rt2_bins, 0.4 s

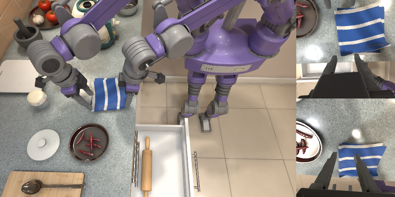R 341 -580 497, -6 17 -98, -100 -7 5, 44. L 330 -445 496, -3 -24 -97, -100 -7 5, 44. Camera 679 -351 1090, -51 -3 -86, -3 100 -2

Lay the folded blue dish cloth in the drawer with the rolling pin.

0 123 128 126 128 127 130 115 128 126 126 130 127 128 116
